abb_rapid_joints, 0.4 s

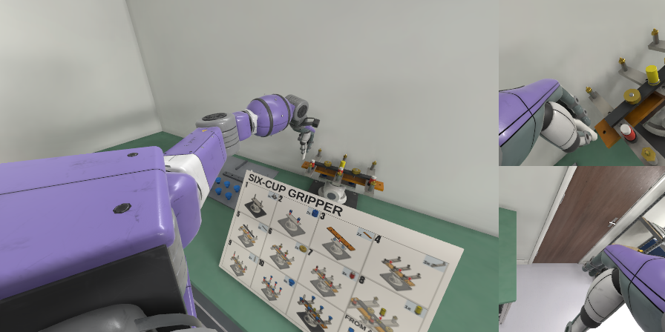R joints 45 110 21 99 103 -92 23, 380 -438 475, 0 0 -100, 98 -18 0, 96, tips 15 -12 123, 21 106 124, 4 106 125, -13 107 122. L joints 112 62 -78 56 74 -58 16, 626 544 203, 3 1 -100, -94 -35 -4, 6, tips 15 -37 124, 23 -58 125, 6 -57 125, -10 -43 56. Torso joints 431. Base. Head 63 32. Camera 127 80 516, 39 76 -52, 89 -45 0
T_ROB_R: MoveAbsJ [45.4,110.0,20.9,98.6,103.3,-91.5,23.1], vmax, fine, tool0;
T_ROB_R: g_MoveTo 96.0;
T_ROB_R: Set_thumb [15.0,-12.0,123.1];
T_ROB_R: Set_index [21.1,105.7,124.2];
T_ROB_R: Set_middle [4.0,106.2,125.3];
T_ROB_R: Set_ring [-12.5,106.7,121.6];
T_ROB_L: MoveAbsJ [112.0,62.3,-78.5,55.7,73.9,-57.7,15.8], vmax, fine, tool0;
T_ROB_L: g_MoveTo 5.6;
T_ROB_L: Set_thumb [15.3,-36.5,123.7];
T_ROB_L: Set_index [23.3,-57.7,124.7];
T_ROB_L: Set_middle [5.7,-56.6,124.7];
T_ROB_L: Set_ring [-10.0,-42.9,55.9];
Set_torso [431.3];
Set_base [0.0,0.0,0.0];
Set_head [63.1,31.5];

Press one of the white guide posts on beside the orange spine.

T_ROB_R: Set_thumb [14.9,-11.9,123.1];
T_ROB_L: MoveAbsJ [110.9,58.6,-78.1,51.5,73.2,-56.1,15.4], vmax, fine, tool0;
T_ROB_L: g_MoveTo 0.0;
T_ROB_L: Set_thumb [16.3,-46.3,120.7];
T_ROB_L: Set_index [22.4,-53.1,123.2];
T_ROB_L: Set_middle [5.5,-51.1,122.1];
T_ROB_L: Set_ring [-10.0,-43.0,55.8];
Set_base [0.1,0.0,0.0];
Set_head [63.0,31.5];
